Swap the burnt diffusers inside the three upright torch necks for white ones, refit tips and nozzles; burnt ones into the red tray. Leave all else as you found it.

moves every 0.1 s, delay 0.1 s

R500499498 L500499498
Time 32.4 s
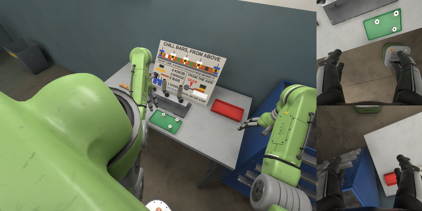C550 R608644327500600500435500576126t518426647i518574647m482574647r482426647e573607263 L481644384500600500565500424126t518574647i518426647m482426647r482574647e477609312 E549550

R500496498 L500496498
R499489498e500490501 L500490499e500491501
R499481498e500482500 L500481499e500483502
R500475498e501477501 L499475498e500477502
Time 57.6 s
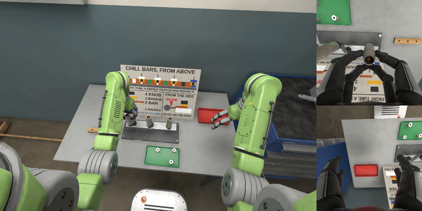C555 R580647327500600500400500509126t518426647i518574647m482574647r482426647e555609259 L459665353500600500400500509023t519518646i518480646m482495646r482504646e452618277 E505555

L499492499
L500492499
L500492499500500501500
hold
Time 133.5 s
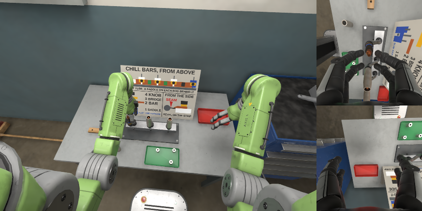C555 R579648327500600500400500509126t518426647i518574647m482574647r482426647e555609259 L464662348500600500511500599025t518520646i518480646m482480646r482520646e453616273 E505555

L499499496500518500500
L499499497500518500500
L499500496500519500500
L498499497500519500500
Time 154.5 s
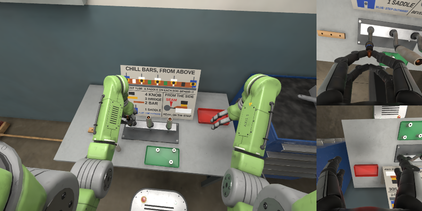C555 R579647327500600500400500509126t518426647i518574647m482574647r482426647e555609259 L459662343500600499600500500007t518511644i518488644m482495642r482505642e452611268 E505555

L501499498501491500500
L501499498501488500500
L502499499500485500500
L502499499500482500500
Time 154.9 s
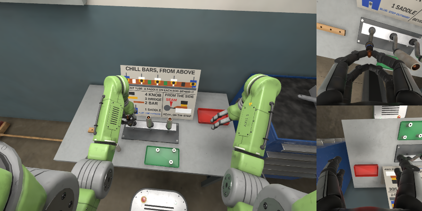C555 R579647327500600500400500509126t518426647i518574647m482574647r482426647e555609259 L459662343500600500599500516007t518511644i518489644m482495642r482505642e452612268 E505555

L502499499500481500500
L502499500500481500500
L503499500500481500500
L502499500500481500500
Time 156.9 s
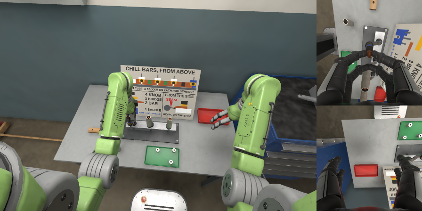C555 R579647327500600500400500509126t518426647i518574647m482574647r482426647e555609259 L463662348500600500497500600007t518511644i518488644m482495642r482505642e453619275 E505555

L498499502500482500500i500542470
L498499502500482500500
L498499502501481500500
L498499502501481500500
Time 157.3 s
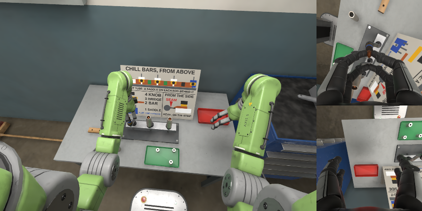C555 R579647327500600500400500509126t518426647i518574647m482574647r482426647e555609259 L463662349501600500469501595007t518511644i518488645m482495642r482505642e453621276 E505555

L498499502500481500500
L498499502500482500500
L497499501500482501500
L497499501500481501500
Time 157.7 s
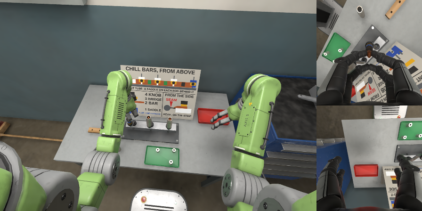C555 R579647327500600500400500509126t518426647i518574647m482574647r482426647e555609259 L462662351501600500443500582007t518511644i518488645m482495642r482505642e453622277 E505555

L497499502500481500500e500498502
L497500501500481500500e499497502
L496500501500482500500
L496499501500482500500
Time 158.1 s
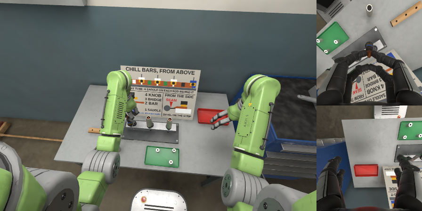C555 R579648327500600500400500509126t518426647i518574647m482574647r482426647e555609259 L461663352500600500422500562007t518511644i518488645m482495642r482505642e453623278 E505555

L496499501500481500500
L496499500501481500500e499499500
L496499500501481500500
L496499500500482500500
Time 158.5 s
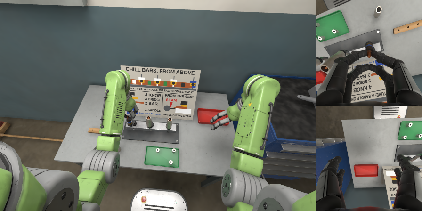C555 R579648327500600500400500509126t518426647i518574647m482574647r482426647e555610259 L460663352501600500407500538007t518511644i518488645m482495642r482505642e452624278 E505555

L496499500500482500500
L496499500500481500500
L496499499500481501500
L496499499500482501500
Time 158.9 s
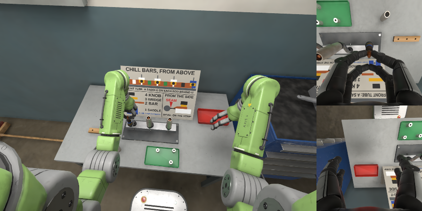C555 R579649327500600500400500509126t518426647i518574647m482574647r482426647e555610259 L459663353501600500400500510007t518511644i518488645m482495642r482505642e452625279 E505555

L496499499500482500500
L496498499500481500500
L496498499500481500500
L496498498500481500500
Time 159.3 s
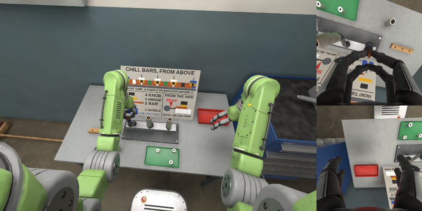C555 R579649327500600500400500509126t518426647i518574647m482574647r482426647e555610259 L458663352500600500402500481007t518511644i518488645m482495642r482505642e452626279 E505555

L496498498500481500500
L496498498500482500500
L496498497500482500500
L496498497500481500500t500472483i500542468
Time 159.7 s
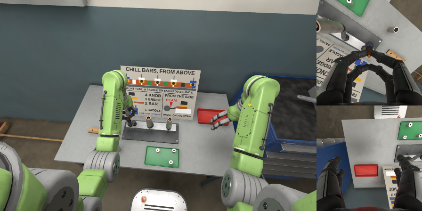C555 R579649327500600500400500509126t518426647i518574647m482574647r482426647e555610258 L456663352500600500411500454007t518511644i518488645m482495642r482505642e452627279 E505555

L497497497500481500500
L497497497500481500500
L497497497500482500500
L497497497500482500500
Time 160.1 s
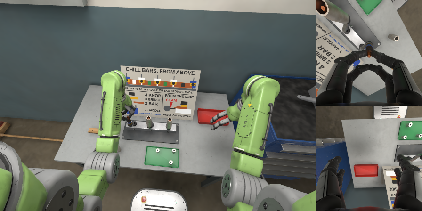C555 R579649327500600500400500509126t518426647i518574647m482574647r482426647e555610258 L456663351500600500428500430007t518511644i518488645m482495642r482505642e451628278 E505555

L497498497500484500500
L498498497500487500500
L498498498500490500500
L498498498500493500500
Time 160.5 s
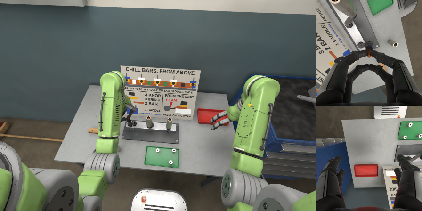C555 R579649327500600500400500509126t518426647i518574647m482574647r482426647e555610258 L455663350499600500446500416007t518511644i518488645m482495642r482505642e451629278 E505555

hold
hold
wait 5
L499499499500500500500
hold
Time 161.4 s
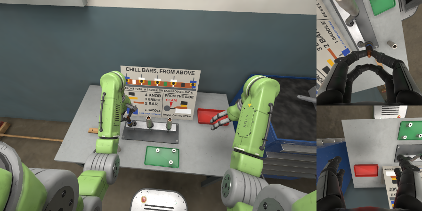C555 R579649327500600500400500509126t518426647i518574647m482574647r482426647e555610258 L455663350499600500450500413007t518511644i518488645m482495642r482505642e451629278 E505555

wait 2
Lt500482491i500529484m500522487r500478487
Lt500497499i500506498m500504498r500496498
Lt500501500i500499500m500499500r500501500
Lt500501500i500499500m500499500
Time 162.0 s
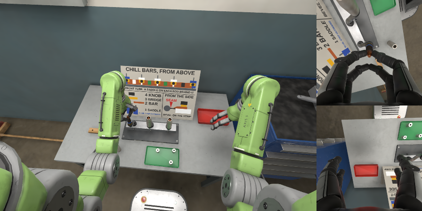C555 R579649327500600500400500509126t518426647i518574647m482574647r482426647e555610259 L455663350499600501451500413009t518513645i518487645m482494643r482506643e451629278 E505555

Lt500501499i500499499m500499499r500501499
Lt500502500i500499500m500499500r500501500
Lt500503500i500498500m500498500r500502500
Lt500501500i500498500
hold
Lt500501501m500494502r500506502
L500499499500502500500t500503501i500498501m500492503r500508503
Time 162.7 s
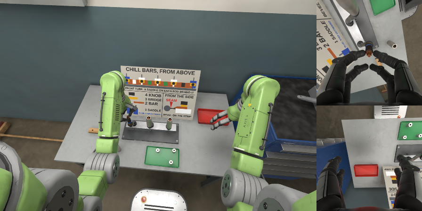C555 R579649327500600500400500509126t518426647i518574647m482574647r482426647e555610259 L455663350499600500450500413017t518516645i518483645m482491643r482509643e451629278 E505555

L500498499500506499500t500503501i500498501m500492503r500509503
L500498500500510499500t500503501i500498501m500494502r500506502
L501498501500515500500i500498501r500504501
L501499501500518500500r500502501
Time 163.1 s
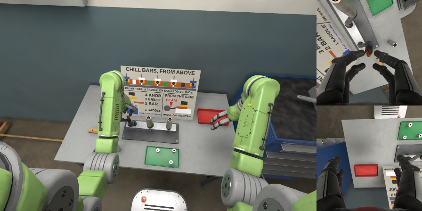C555 R579649327500600500400500509126t518426647i518574647m482574647r482426647e555610259 L455662351500600500443500418021t518519646i518482646m482483646r482518646e451628278 E505555

L502499501500519500500
L502499501500519500500m500499500
L503499501500519500500
L503499501501519500500
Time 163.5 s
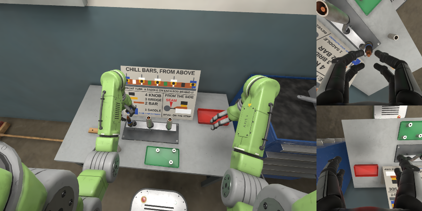C555 R579649327500600500400500509126t518426647i518574647m482574647r482426647e555610259 L456662351500600500422500437024t518520647i518480647m482481646r482520647e452627279 E505555

L502499500501518500500
L501499500500518500500
L502499500500519500500
L503500500500519500500
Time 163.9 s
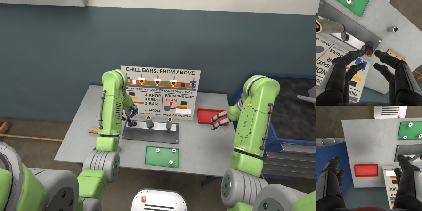C555 R579649327500600500400500509126t518426647i518574647m482574647r482426647e555610259 L457662352500600500408500461024t518520647i518480647m482480646r482520647e452626279 E505555

L503500500500519500500
L502499500500519500500
L503499499500519500500
L503500499500519500500
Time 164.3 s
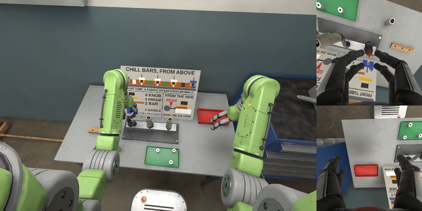C555 R579649327500600500400500509126t518426647i518574647m482574647r482426647e555610259 L458662353500600500401500490024t518520647i518480647m482480646r482520647e452624279 E505555

L503499499500518500500
L503499499500518500500
L503499499501519500500
L502500498500519500500
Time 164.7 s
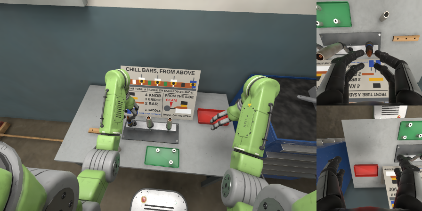C555 R579649327500600500400500509126t518426647i518574647m482574647r482426647e555610259 L460662353500600500402500518024t518520647i518480647m482480646r482520647e453623279 E505555

L502500498500519500500
L503499498500519500500
L502499498500518500500
L502500498500518500500
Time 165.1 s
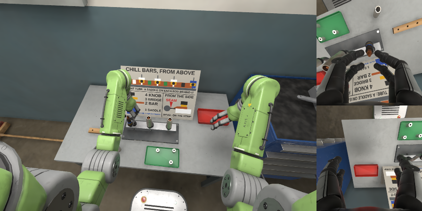C555 R579649327500600500400500509126t518426647i518574647m482574647r482426647e555610259 L461662352500600500411500546024t518520647i518480647m482480646r482520647e453622278 E505555

L502500497500519500500
L502499497500519500500
L502498497500519499500
L502499496500519499500
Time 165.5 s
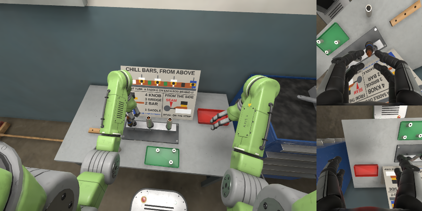C555 R579649327500600500400500509126t518426647i518574647m482574647r482426647e555610259 L462662351500600500428500569024t518520647i518480647m482480646r482520647e453621277 E505555

L501500496500519500500
L501500496500519500500
L501499497501518500500
L501500497501518500500
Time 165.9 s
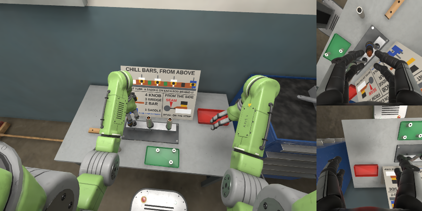C555 R579649327500600500400500509126t518426647i518574647m482574647r482426647e555610259 L463662350500600500451501587024t518520647i518480647m482480646r482520647e453620276 E505555

L501499496500519500500
L501499496500519500500
L501499496500519500500
L500499496500519500500
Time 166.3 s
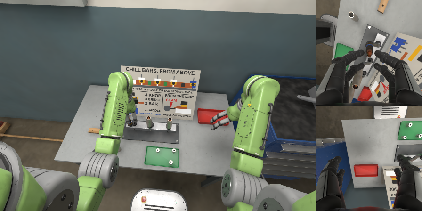C555 R579649327500600500400500509126t518426647i518574647m482574647r482426647e555610259 L463662349500600500478500597024t518520647i518480647m482480646r482520647e453619275 E505555

L499500496500519500500
L499500496500518500500
L500499497500518500500
L500499496500519500500
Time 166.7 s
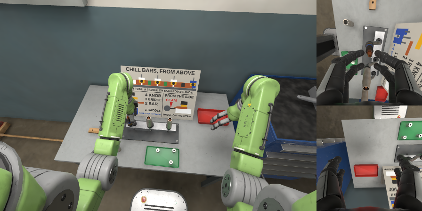C555 R579649327500600500400500509126t518426647i518574647m482574647r482426647e555610259 L463662348500600500506500600024t518520647i518480647m482480646r482520647e453617273 E505555

L500500496500519500500
L499500496500519500500
L499500496500519500500
L498499496500519500500
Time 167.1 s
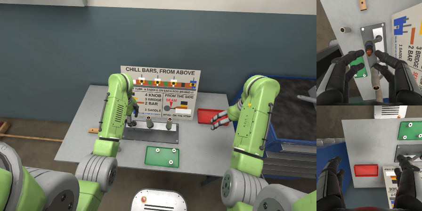C555 R579649327500600500400500509126t518426647i518574647m482574647r482426647e555610259 L463662346500600499535500594024t518520647i518480647m482480646r482520647e453616272 E505555

L498500496500519500500
L498500496500518500500
L498499497500518500500
L498499497500519500500
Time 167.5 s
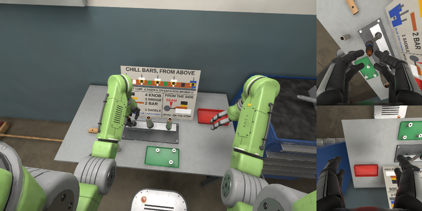C555 R579649327500600500400500509126t518426647i518574647m482574647r482426647e555610259 L463663345500600499560501580024t518520647i518480647m482480646r482520647e453615270 E505555

L498500497500519500500
L497499497500519500500
L497499497500519500500
L497500497500518500500
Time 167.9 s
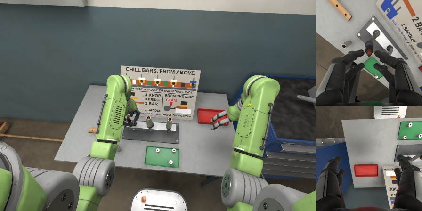C555 R579649327500600500400500509126t518426647i518574647m482574647r482426647e555610259 L461662344500600499580501559024t518520647i518480647m482480646r482520647e452613269 E505555

L497500498500518500500e499504499
L497499498500519500500e499504500
L498499498500519500500
L498499499500519499500
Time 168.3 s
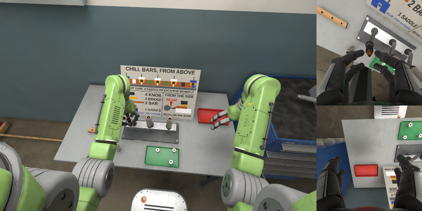C555 R579648327500600500400500509126t518426647i518574647m482574647r482426647e555609259 L460661344500600499594501534024t518520647i518480647m482480646r482520647e452613269 E505555

L497500499500519499500
L497500499501517500500
L497500498500513500500
L498499498500509500500
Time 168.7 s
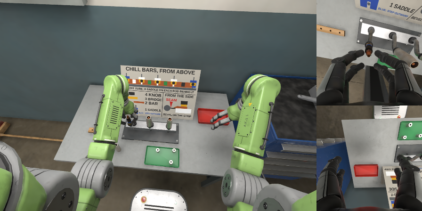C555 R579648327500600500400500509126t518426647i518574647m482574647r482426647e555609259 L459662344500600500600500507024t518520647i518480647m482480646r482520647e452612268 E505555

hold
hold
hold
L500501499
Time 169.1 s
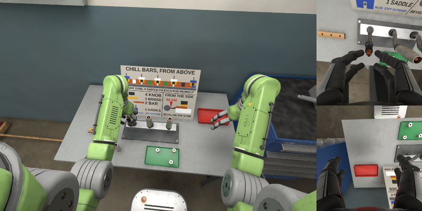C555 R579648327500600500400500509126t518426647i518574647m482574647r482426647e555609259 L459662343500600500600500499024t518520647i518480647m482480646r482520647e452611268 E505555

L499502499t500497500i500503500m500502500r500497500
L499502499t500496499i500506498m500505499r500494498
L499501499t500485494i500522491m500521492r500479491
L499500499t500499500i500501500m500501500r500499500
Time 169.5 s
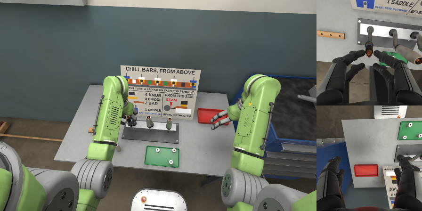C555 R579648327500600500400500509126t518426647i518574647m482574647r482426647e555609259 L459663343500600500600500499016t518516646i518485646m482484646r482515645e452611268 E505555

Lt500492497i500514495m500511496r500489496
Lt500488495i500518492m500511495r500488495
Lt500477488i500532481m500527484r500473484
Lt500471482i500540471m500532476r500468476
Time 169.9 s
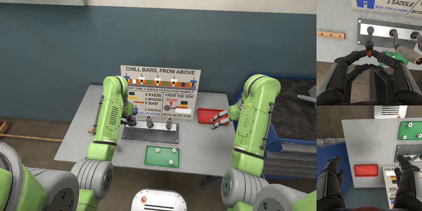C555 R579648327500600500400500509126t518426647i518574647m482574647r482426647e555609259 L458663343500600500600500499008t518512645i518488645m482494642r482505642e452612268 E505555

hold
Lt500470482i500542470m500534476r500467476
Lt500470482
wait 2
L500499499500496500500
L501499499500491500500
L502499499500487500500
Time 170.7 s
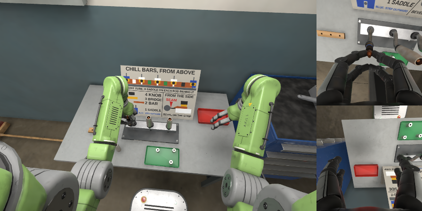C555 R579648327500600500400500509126t518426647i518574647m482574647r482426647e555609259 L459663343500600499600500501007t518511644i518489645m482495642r482504642e452612268 E505555

L502499499500483500500
L503499499500481500500
L503499499500481500500
L502500499501481500500
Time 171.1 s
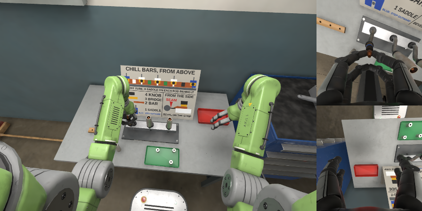C555 R579648327500600500400500509126t518426647i518574647m482574647r482426647e555609259 L460663343500600499597500525007t518511644i518488645m482495642r482504642e452613268 E505555

L502500499501481500500
L503499499500481500500
L503499500500481500500
L502500500500481500500
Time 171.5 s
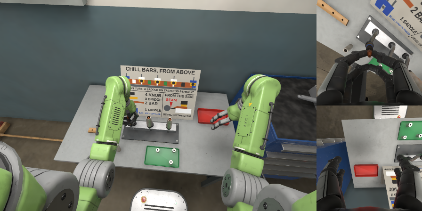C555 R579648327500600500400500509126t518426647i518574647m482574647r482426647e555609259 L461663344500600500586500551007t518511645i518489645m482495642r482504642e452615269 E505555

L502499500500481500500
L502499500500481500500
L502499500500481500500
L502499500500481500500
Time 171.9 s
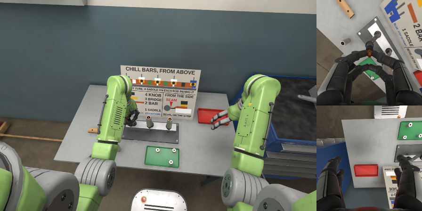C555 R579648327500600500400500509126t518426647i518574647m482574647r482426647e555609259 L462663344500600500567500574007t518512645i518489645m482495642r482504642e452616270 E505555

L501499500500481499500
L501499500500481499500
L501499501500481500500
L501499501500481500500
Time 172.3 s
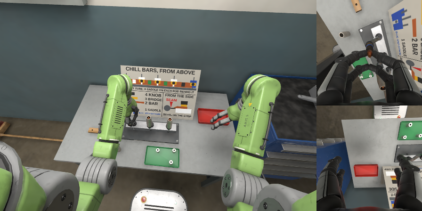C555 R579648327500600500400500509126t518426647i518574647m482574647r482426647e555609258 L463663345501600500544500590007t518512645i518489645m482495642r482504642e453618271 E505555

L501499501500481500500
L500500501500480500500
L500500501500480500500
L500500501500481500500
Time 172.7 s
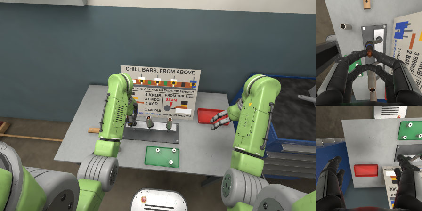C555 R579648327500600500400500509126t518426647i518574647m482574647r482426647e555609258 L463663347501600500516500599007t518512645i518489645m482495642r482504642e453619273 E505555

L499499501500481500500
L499499501500481500500
L499499501500481500500
L499499501500481500500
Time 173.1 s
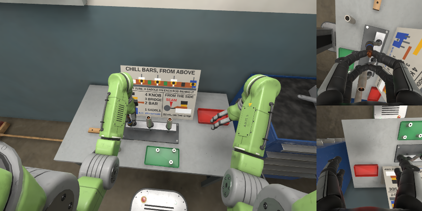C555 R579648327500600500400500509126t518426647i518574647m482574647r482426647e555609258 L463663348501600500486500599007t518512645i518489645m482495642r482504642e453620274 E505555

L499499500500481500500
L499499500500481500500
L498499500500481500500
L498500500500481500500
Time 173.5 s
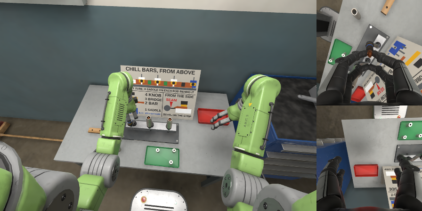C555 R579648327500600500400500509126t518426647i518574647m482574647r482426647e555609258 L463663349500600500459500591007t518512645i518489645m482495642r482504642e453622275 E505555

L499500500500481500500
L499499500500481500500
L498499500499480500500
L498499499499480500500
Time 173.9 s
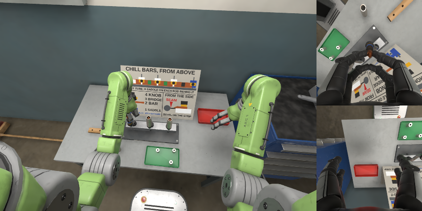C555 R579648327500600500400500509126t518426647i518574647m482574647r482426647e555609258 L463663351500600501435500576007t518512645i518489645m482495642r482504642e453623277 E505555

L498499499500481500500e500498501
L498499499500481500500e499497501
L498499499500481500500
L498499499500481500500
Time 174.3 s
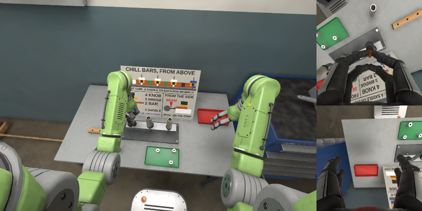C555 R579648327500600500400500509126t518426647i518574647m482574647r482426647e555610258 L462663351500600500415500553007t518512645i518489645m482495642r482504642e453623277 E505555

L498499498500481500500
L498499498500481500500e499498500
L498499498500481500500
L498499498500481500500
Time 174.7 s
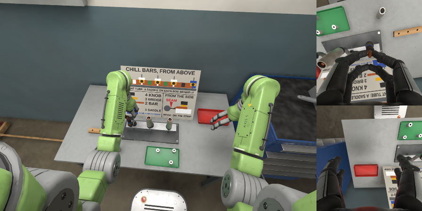C555 R580649327500600500400500509126t518426647i518574647m482574647r482426647e555610258 L461664352500600500404500527007t518512645i518489645m482495642r482504642e453624278 E505555

L498499498500481499500
L498499498500481499500
L498499498500481500500
L498499497500481500500
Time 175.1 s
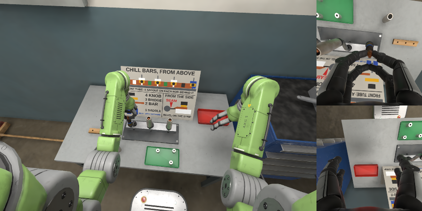C555 R580649327500600500400500509126t518426647i518574647m482574647r482426647e555610258 L459664352500600501400500499007t518512645i518489645m482495642r482504642e453626278 E505555

L498498497500481500500
L498498497500481500500
L498499497500481500500
L498498496500481500500
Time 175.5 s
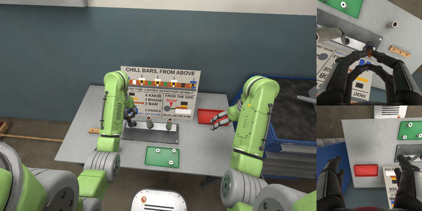C555 R580649327500600500400500509126t518426647i518574647m482574647r482426647e555610258 L458664352500600501405500470007t518512645i518489645m482495642r482504642e452627278 E505555

L498498496500481499500
L498499496500481499500
L498499496499481500500
L498498496499481500500
